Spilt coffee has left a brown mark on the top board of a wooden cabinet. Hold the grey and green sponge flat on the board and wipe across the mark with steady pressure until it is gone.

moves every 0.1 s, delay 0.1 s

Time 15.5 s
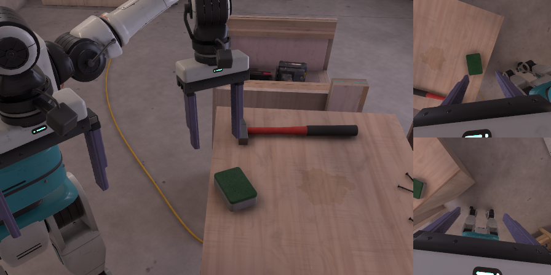C539 R448617351500600500424500435128e382561315 L507633409505599487408500461080e489577491

hold
hold
hold
hold
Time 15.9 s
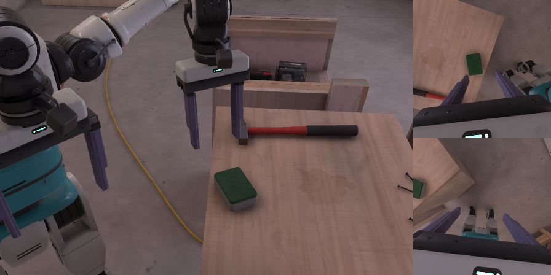C539 R448617351500600500424500435128e382561315 L507633409505599487408500461080e489577491

done
